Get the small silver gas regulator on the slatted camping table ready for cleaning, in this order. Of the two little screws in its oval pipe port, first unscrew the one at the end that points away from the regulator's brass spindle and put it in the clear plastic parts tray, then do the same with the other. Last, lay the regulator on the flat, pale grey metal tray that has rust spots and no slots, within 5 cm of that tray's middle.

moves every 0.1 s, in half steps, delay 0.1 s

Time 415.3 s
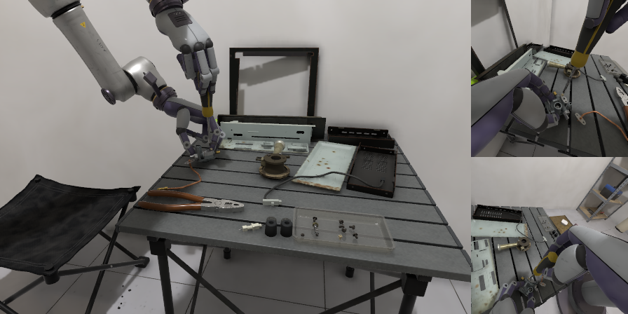C523 R482533412513598516550508414014t513536636i524569638m506564637r489528571 L478574425519579442405500469031t516471636i524427637m505422637r489472570

Li501505499m499516494
Li501505499m499516494
Li501505499m499516494
Li501505499m499516494
R503502500 Li501505499m499516494
R503504500t504520493m500496498 Li501505499m499516494
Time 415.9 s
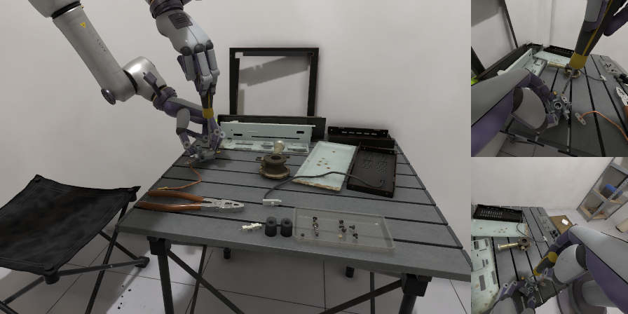C523 R482534412513598516551508414014t513536636i524569638m506564637r489528571 L478574425519579442405500469031t517471636i524427637m506421637r489472570

R501508499 Li501505499m499516494
R500510500 Li501505499m499516494
R500508500 Li501505499m499516494
Rt504521493i499480493 Li501505499m499516494
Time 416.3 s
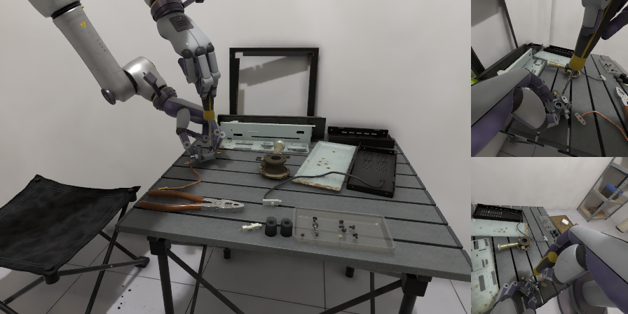C523 R483535412513598516551507414014t513536636i524569638m506564637r489528571 L478574425519579442405500469030t518471636i525426637m505421637r489472570

Rt505522492m500496498 Li501505499m499516494
Ri499480492 Lt496481495i501505499m499516494
R500504500500498500500 Li501505499m499516494
R501504501499482499500 Lt495481495i501505499m499516494
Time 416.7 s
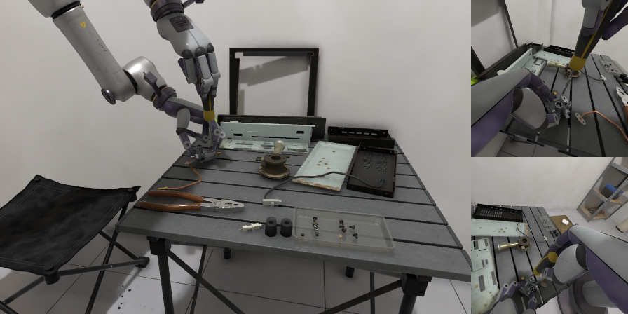C523 R483535412513598516551507414014t513536636i524569638m506563637r489528571 L478574425519579442405500469030t518471636i525426637m505421637r489472570

R501506501499462496500t505524491i498479492m500495498 Li501505499m499516494
R500506500499436493500t505526491 Li501505499
R501504499498416491500t504527490i498478491m500495498 Lt495482495i501505499m499516495
R504504499498404491500 Li501505499m499516495
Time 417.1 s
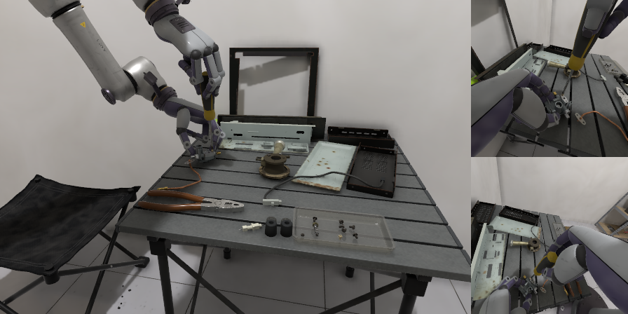C523 R483535412511597520578504438013t514536636i524569638m506563636r489528571 L478574425519579441405500469030t518471636i524426637m505421637r489472570

R506504500498400491500 Li501504499m499515495
R501504499498396489500 Lt494483495i501504499m499515494
R500504500498396489500t504526491m500496499 Li501504499m499515495
R500504503498396489500 Li501504499m499515495
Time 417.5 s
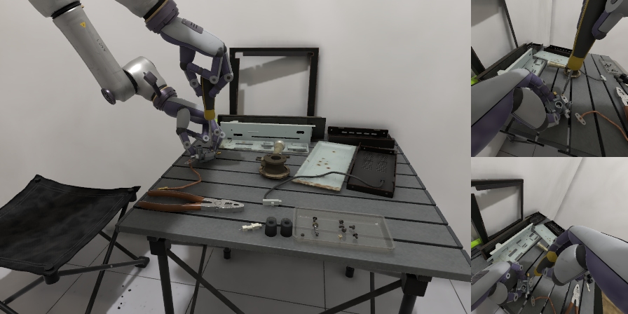C523 R484535413502597523599496509013t514536636i524569638m505563636r489528571 L478574425519579442405500469030t518471636i525426637m505421637r489472570

R500504503498400489500 Li501504499m499515495
R500504500499404490500t504524492i498479492m500497499 Li501504499m499515495
R501504501498412491500 Li501504499m499515495
R500504503498420491500t504522492i499480492m500498499 Li501504499m499515494
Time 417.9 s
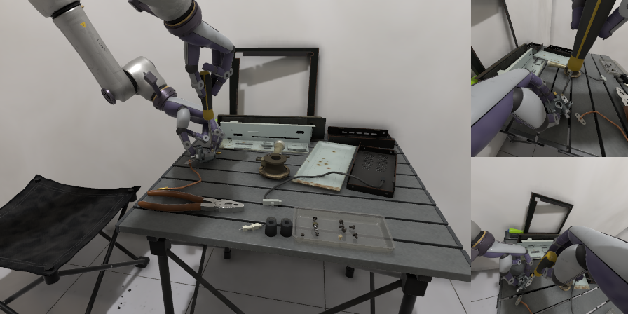C523 R484535413493598519567490573013t514536636i524569638m506563637r489528571 L478574425519579442405500469030t518471636i525426637m506421637r489472570

R500506503499430493500i499480493 Li501504499m499515494
R500504500500438494500t503521493i499481493 Li501504499m499515494
R500504500500442494500t503522493i499480493 Lt494482495i501504499m499515495
R499506501500446494500t503523492i498479492m500497499 Li501505499m499516495
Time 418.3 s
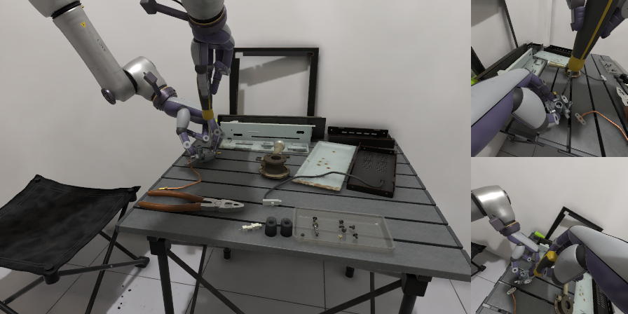C523 R484535414490599514522489597014t514536636i524569638m505563637r489528571 L478574425519579442405500469030t518471636i524426637m505422637r489472570

R497506500500450494500 Lt494481495i501505499
R500504500500454497500 Li501505499m499516494
R500506500500458497500 Lt493482495i501505499m499516494
R500506500501462499500 Lt494483495i501504499m499515494
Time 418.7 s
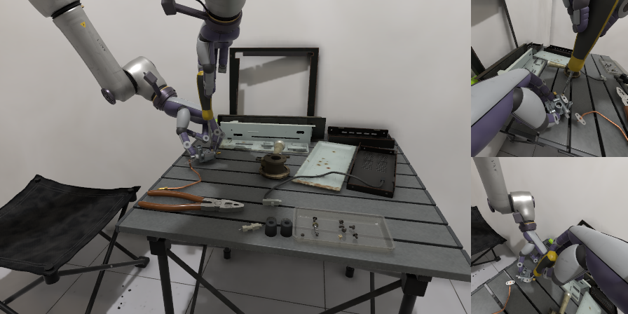C523 R484535414490599509485490598014t514536636i524569638m506563637r489528571 L478574425519579442405500469030t518471636i524426637m506421637r489472570

R500504500501462499500t503522493 Li501504499m499515495
R500504500501464499500 Lt494484495i501504499m499514495
R497506500501466499500 Li501503499m499514495
R496506501500466497500 Li501504499m499514495
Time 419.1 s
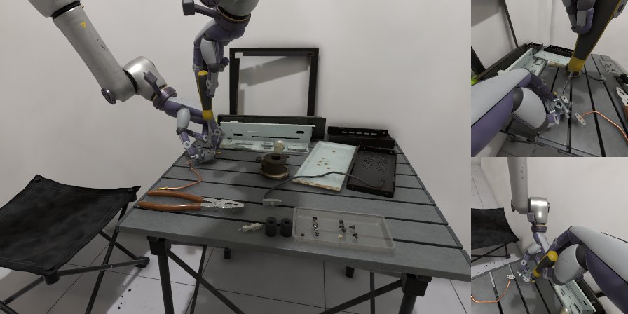C523 R483535414491599506459490590014t514536636i524569638m506563637r489528571 L478574425519579442405500469031t518471636i524426637m505422637r489472570

R499504501499470499500t502521493i499480493m500497499 Lt494482495i501504499m499515495
R500506497500480500500 Lt494480494i501505499m499516494
Lt494479494i501506499m499517494
Rt502519494i499481493 Li501506499m499517494
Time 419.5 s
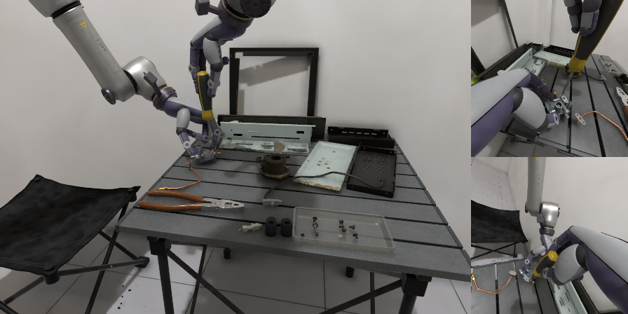C523 R483535414492600504443492582014t514536636i524570638m505563637r489528571 L478574425519579442405500469030t518471636i525426637m505422637r489472570

Li501506499m499517494
Lt494481494i501505498m499516494
R500498500m500498499 Lt493481495i501505499
R500488500 Lt493482495i501504499m499515495
R500484503500512503500 Lt494481494i501505499m499516494
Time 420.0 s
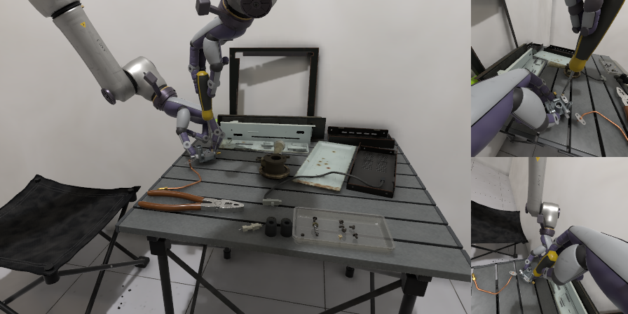C523 R483535414492600504443492582014t514536636i524570638m505563637r489528571 L478574425519579442405500469030t518471636i524427637m506422637r489472570

R501486501501528504500 Li501504499m499516494
R503490500501534504500 Li501504499m499515494
R500494497500536503500 Li501504499m499515494
R500496497500534503500 Li501504499m499516494
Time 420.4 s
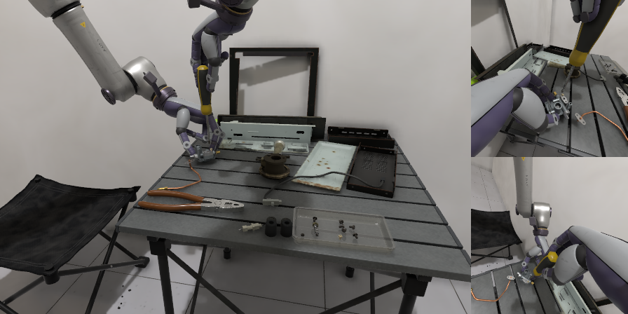C523 R483532414490599507457489590014t513536636i524569638m505564637r489528571 L478574425519579441405500469031t516471636i524427637m505422637r489472570

R500500494500532503500 Lt496479494i501505499m499516494
R502500496500530503500 Li501505499m499517494
R500498500499530501500 Lt496478494i501505499m499517494
R500498503499530501500 Lt496479494i501505499m499517494
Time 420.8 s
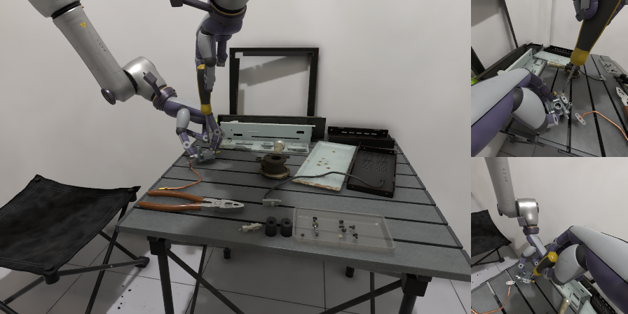C523 R483532413488599510482488598014t513536636i524569638m505564637r489528571 L478574425519579441405500469031t516471636i524427637m505422637r489472570

R500500500500536503500 Li501505499m499516494
R500500500500542503500 Li501505499m499516494
R499498501500542503500 Li501505499m499516494
R500498503498540504500 Lt496480494i501505499m499516494
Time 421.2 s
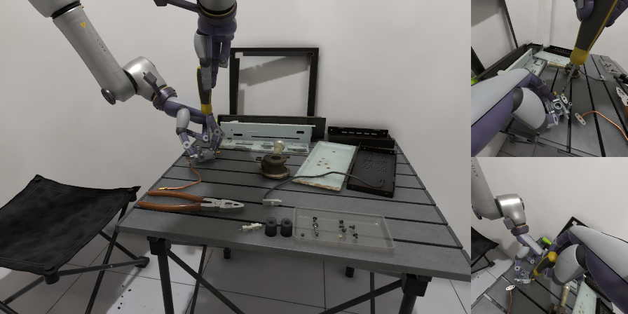C523 R484531413489599513509488599014t513536636i524569638m505564637r489528571 L478574425519579441405500469031t516471636i524427637m505422637r489472570

R501498501500544506500 Li501505499m499516494
R499500501501550504500 Li501505499m499516494
R499500501500552503500 Li501504499m499516494
R500500500500554506500 Li501504499m499516494
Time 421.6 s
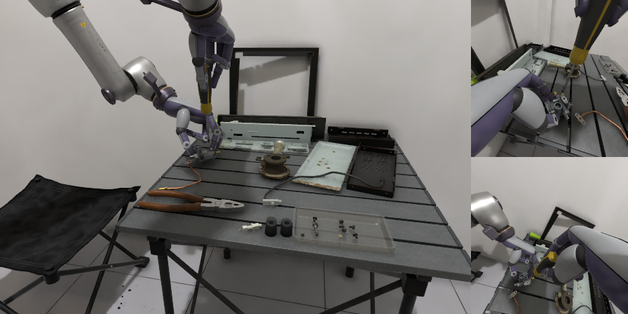C523 R484531413490598517542488590014t513536636i524569638m506564637r489528571 L478574425519579441405500469031t516471636i524427637m505422637r489472570

R501500499501564507500 Li501504499m499516494
R499500496501572507500 Li501504499m499516494
R499500499500580508500 Li501505499m499516494
R497500500500590508500 Lt497479494i501505499m499516494
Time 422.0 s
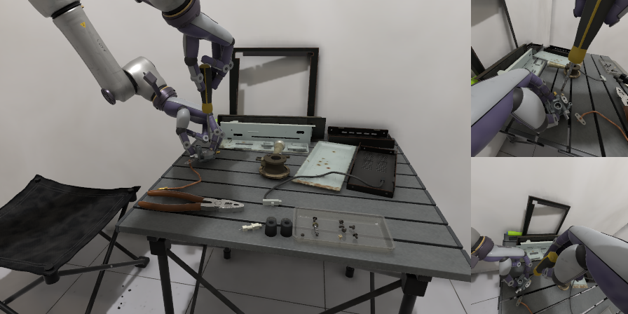C523 R484531413495597522579491560014t513536636i524569638m506564637r489528571 L478574425519579441405500469031t516471636i524427637m506422637r489472570

R496500498501598510500 Li501505499m499516494
R497500497502604511500t504520493m500496498 Li501505499m499516494
R497500497502606511500 Li501505499m499516494
R496500501501608513500 Li501505499m499516494
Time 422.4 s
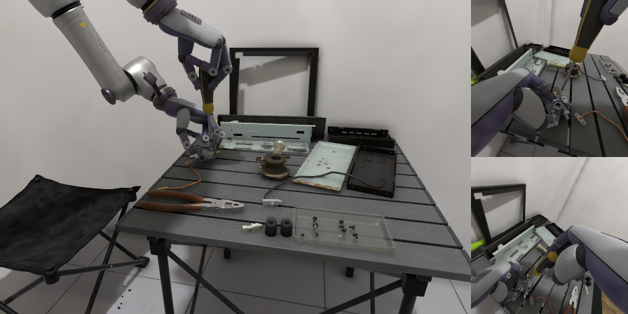C523 R483531412504597524600498492014t513536636i524569638m505564637r489528571 L478574425519579441405500469031t516471636i524427637m505422637r489472570

R497500503501606513500 Li501505499m499516494
R496502501501592510500 Li501505499m499516494
R497502500501572507500t504521493i499480493 Lt497480494i501505499m499516494
R500506500501542504500 Li501505499m499516494
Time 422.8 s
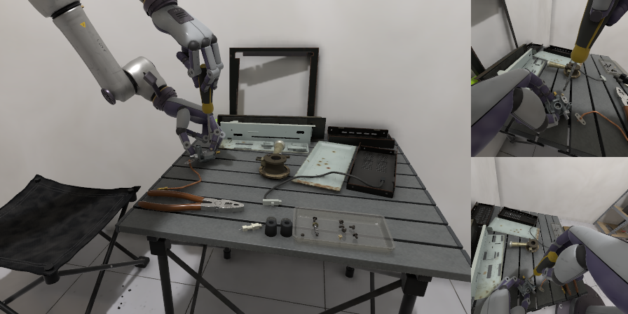C523 R482531412512598518566506425014t513536636i524569638m505564637r489528571 L478574425519579442405500469031t516471636i524427637m505422637r489472570

R503510500501516501500 Li501505499m499516494
R503510500 Li501505499m499516494
R503510500 Li501505499m499516494
Li501504499m499516494
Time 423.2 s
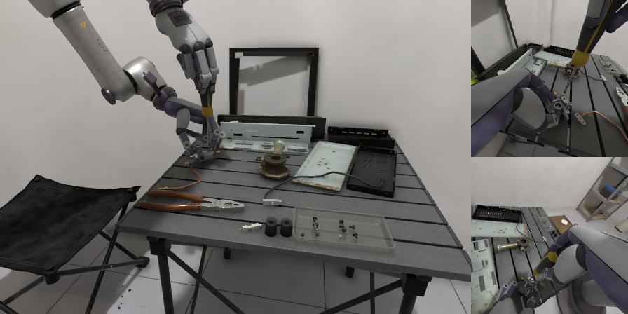C523 R482533412513598516550507414014t513536636i524569638m506564637r489528571 L478574425519579441405500469031t516471636i524427637m506422637r489472570

Li501504499m499516494
Rt504520494i499481493 Li501504499m499516494
Li501505499m499516494
Li501505499m499516494
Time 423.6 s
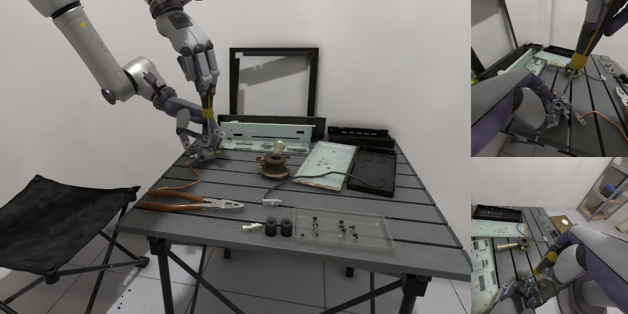C523 R482534412513598516551507414014t513536636i524569638m506564637r489528571 L478574425519579441405500469031t516471636i524427637m505422637r489472570

R501500501 Li501505499m499516494
R503502503t504519494i499482493m500497499 Li501505499m499516494
R504502502 Li501505499m499516494
Li501505499m499516494
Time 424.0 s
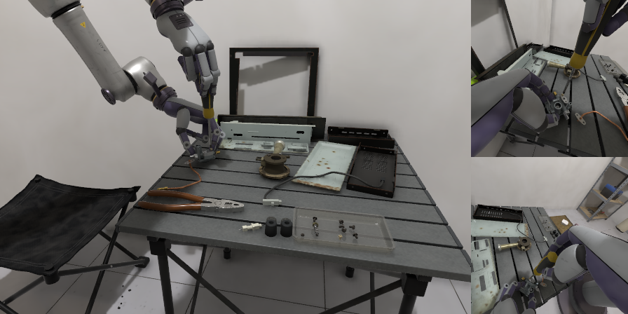C523 R483534412513598516551507414014t513536637i524569638m506564637r489528571 L478574425519579441405500469031t516471636i524427637m505422637r489472570

Lt498480494i501505499m499516494
Li501505499m499516494
Li501505499m499516494
R497502500 Li501505499m499516494
R496504501 Li501505499m499516494
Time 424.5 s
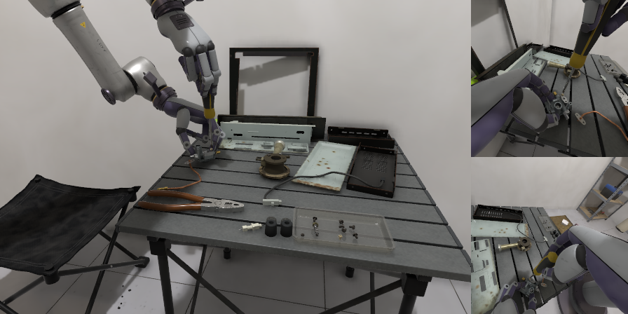C523 R483534412513598516551507414014t513536637i524569638m506564637r489528571 L478574425519579442405500469031t517471636i524427637m506422637r489472570

R496506501 Li501505499m499516494
R499508501 Li501505499m499516494
R500508500 Li501505499m499516494
Li501505499m499516494
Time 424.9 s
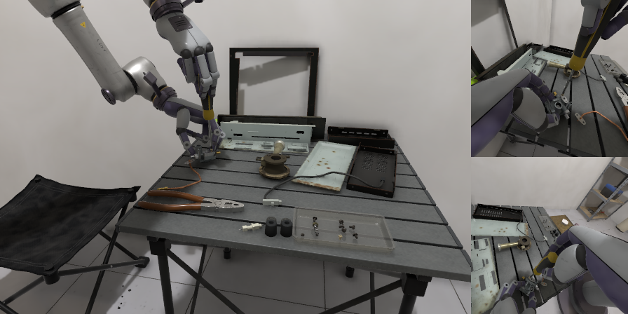C523 R482535412513598516551507414014t513536637i524569638m505563637r489528571 L478574425519579442405500469030t518471636i524426637m505422637r489472570

Li501506499m499517494
Li501506499m499517494
R500504500500498500500 Lt496480495i501506499m499517494
R501504501499482499500 Lt495480495i501505499m499516494
R501506501499462496500 Lt495481495i501505499m499516494
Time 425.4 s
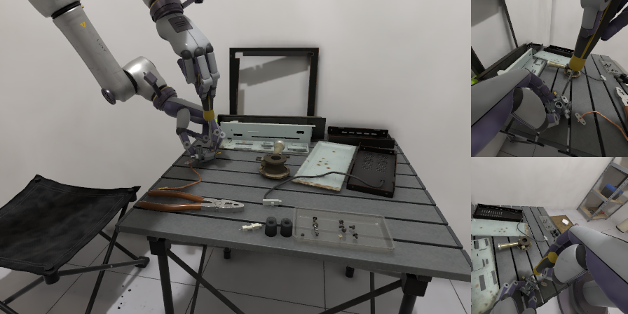C523 R482535412513598516551507414014t513536637i524569638m506563637r489528571 L478574425519579442405500469030t518471636i524427637m505422637r489472570

R500506497499438493500 Lt495482495i501504499m499515495
R503506497499420493500 Lt495484496i501504499m499514495
R503504497498408491500 Li501503499m499514495
R503504500496400490500t504520493 Lt494485496i501503499m499514495
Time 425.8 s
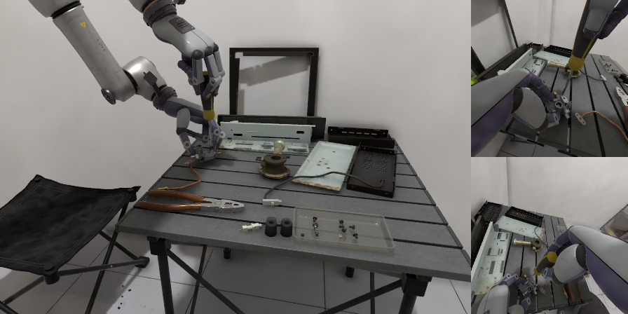C523 R483535413510597521583504444014t514536637i524569638m505563637r489528571 L478574425519579441405500469030t518471636i524426637m505421637r489472570

R501504499498396489500 Li501503499m499514495
R503504500498396489500 Li501503499m499514495
R501504501498396489500t503522493i499481493 Li501504499m499514495
R501504501498398489500t503523492i499480492 Lt494483495i501504499m499514495
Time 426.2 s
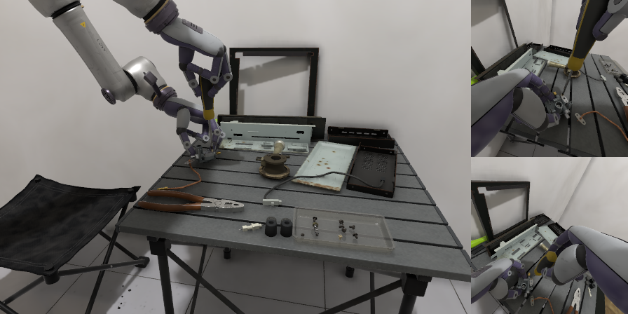C523 R484535413501597523598495517014t515536637i524569638m505562636r489528571 L478574425519579441405500469031t518471636i525426637m505421637r489472570

R499504501498404489500 Li501504499m499515495
R501504501498412491500 Lt494482495i501504499m499515495
R501504501498420491500 Li501505499m499515495
R503504500499428493500 Li501505499m499515495
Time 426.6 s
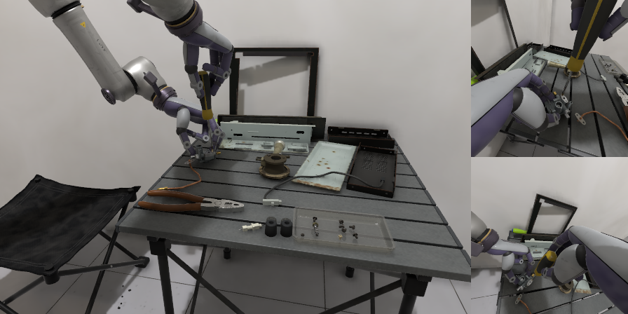C523 R483535413493598519562490577013t515536636i524569638m505562636r489528571 L478574425519579442405500469031t518471636i525426637m505421637r489472570

R501504501500436494500 Li501505499m499515495
R501504501500442494500 Li501505499m499515495
R499504501500446494500 Li501505499m499515495
R499504501500448494500 Li501505499m499515495
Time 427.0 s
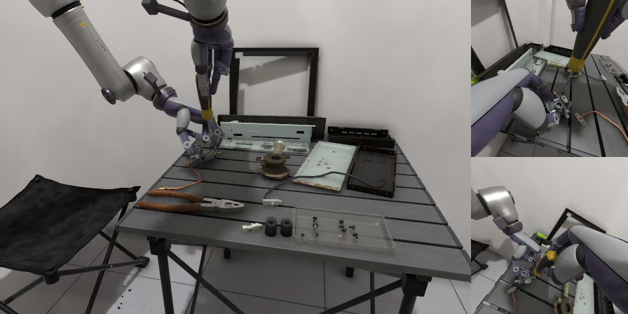C523 R484535414490599513517489598013t515536636i524569638m506563637r489528571 L478574425519579442405500469031t518471636i525426637m506421637r489472570

R500506500502452496500t502523491i499479492 Li501504499m499515495
R501506499501456499500 Lt494483495i501504499m499515495
R500504500501462499500 Li501504499m499515495
R499504501500464497500t502525491i498478492m500496499 Li501504499m499515495
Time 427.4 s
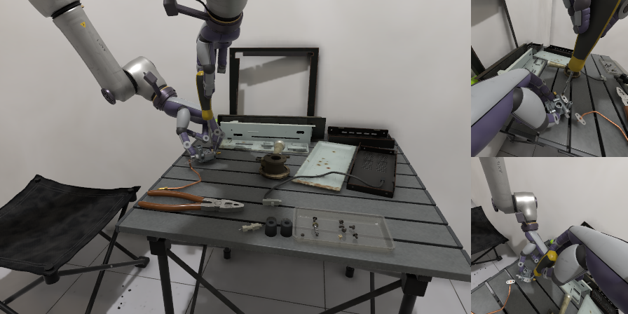C523 R483535414490599509481490598013t514536636i524569638m505563637r489528571 L478574425519579442405500469031t518471636i525426637m506421637r489472570

R500504503501464499500m500495498 Li501504499m499515495
R500504500501466499500t503526491i498477491 Lt493482495i501504499m499515495
R497506497501468499500t503525491 Li501505499m499515495
R500506500500470500500t503523492i498478492m500496499 Li501505499
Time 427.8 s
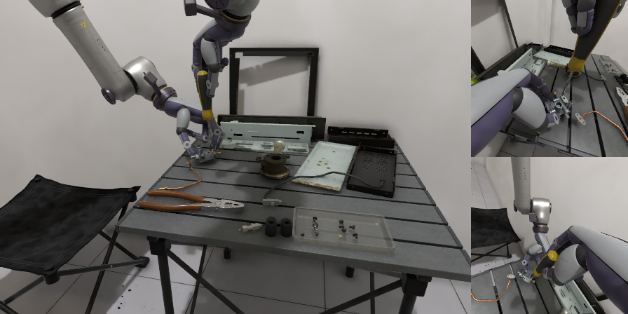C523 R483535414491599506456491589013t514537636i524569638m506563637r489528571 L478574425519579442405500469031t518471636i525426637m505421637r489472570

R501506499499480501500 Li501505499
Rt502522492i499479492m500497498 Li501504499m499515495
Rt502521493i499480493m500497499 Li501504499m499515495
Rt502520494m500498499 Lt493483495i501504499m499515495
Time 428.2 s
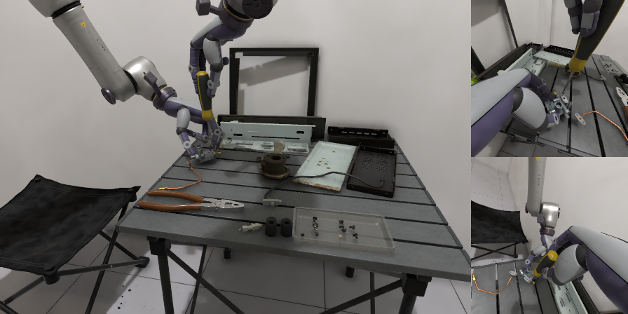C523 R483535414491600504443492582013t514536636i524570638m506563637r489528571 L478574425519579442405500469031t518471636i525426637m506421637r489472570

Li501504499m499515495
R500498500500498500500i499481493 Li501504499m499515495
R500490500 Li501504499m499515495
R499486501501512501500t502518494i499482493m500498499 Lt494482495i501504499m499515495
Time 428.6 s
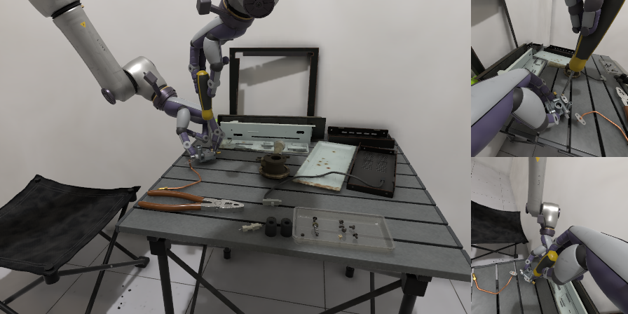C523 R483534414491600504442492581014t514536636i524570638m506564637r489528571 L478574425519579442405500469031t517471636i524426637m506421637r489472570

R499486501501528504500t502517494i499483494 Li501504499m499516494
R501488499501534504500 Lt495481494i501504499m499516494
R503492497501534504500 Li501504499m499516494
R502496496500534503500t503519494i499482494 Li501504499m499516494
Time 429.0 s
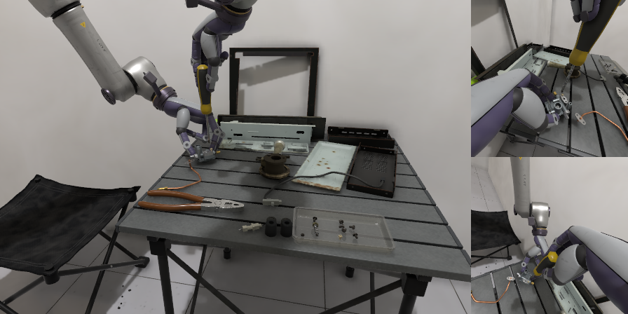C523 R483532414489599507460489591014t513536636i524569638m505564637r489528571 L478574425519579441405500469031t516471636i524427637m505421637r489472570

R500500497499532501500t504520493i499482493m500496498 Lt496480494i501505499m499516494
R499500499499530501500 Lt496479494i501505499m499517494
R500500500500530503500 Li501505499m499517494
R501498501500532503500t504522493i499481493 Li501505499m499517494
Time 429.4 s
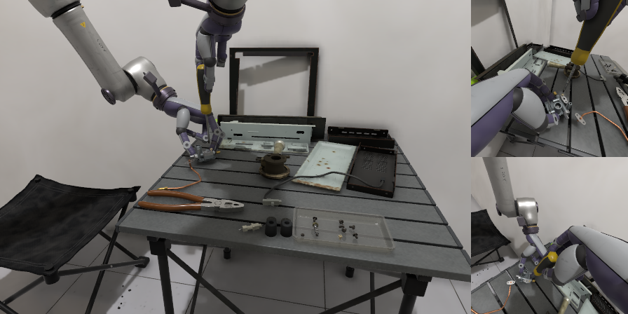C523 R483532413489599510483488598014t513536636i524569638m505563637r489528571 L478574425519579441405500469031t516471636i524427637m506422637r489472570

R501498501500536503500t504523492m500496498 Li501505499m499517494
R500498503500540503500i499480493 Li501505499m499517494
R500498503500542503500 Li501505499m499517494
R499498501500540503500 Li501505499m499517494
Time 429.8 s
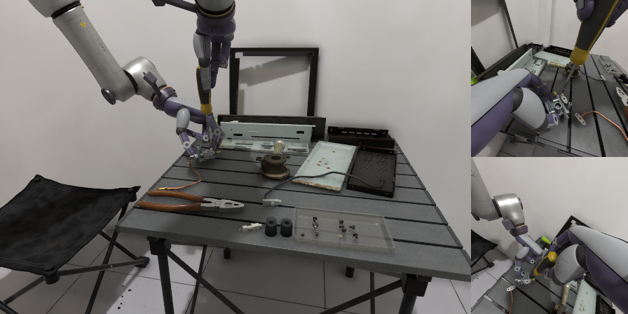C523 R483532413489598513512488599014t512536636i524569638m505564637r489528571 L478574425519579441405500469031t516471636i524427637m506422637r489472570

R500498503500544503500 Li501505499m499517494
R501498501501550504500 Li501505499m499517494
R499500501501552504500t505522493i499481493 Li501505499m499517494
R501500501500554506500 Li501505499m499517494
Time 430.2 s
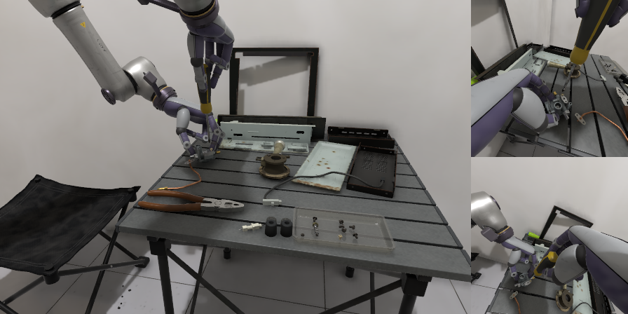C523 R483531413491598518546488588014t512536636i524569638m506564637r489528571 L478574425519579441405500469031t516471636i524427637m506422637r489472570

R499498501500562506500 Li501505499m499517494
R499500499501572507500t505521493m500497499 Li501505499m499517494
R499500499500578508500 Li501505499m499517494
R500500497501588510500 Li501505499m499517494
